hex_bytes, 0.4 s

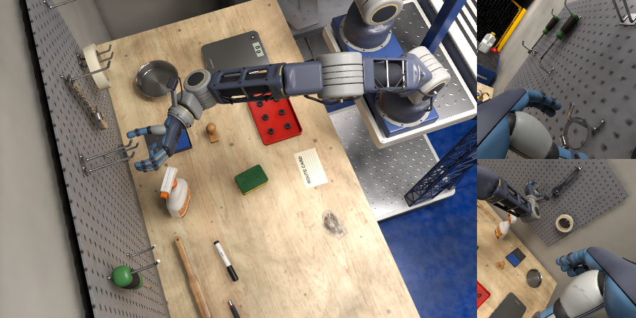R 146 817 819, 0 100 0, -95 0 -32, 81, tips 13 -10 103, 18 89 104, 3 90 105, -11 90 102. L -251 999 410, -95 0 -32, -32 0 95, 64, tips 13 0 105, 20 -78 105, 5 -78 105, -8 -34 55. Camera 1503, -2 93 36, 100 2 0

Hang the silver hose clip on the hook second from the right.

80080080080080080000080080080080080080080080080080080080080180F5AC8008008001857FF8388008017C68018007C9800800800800
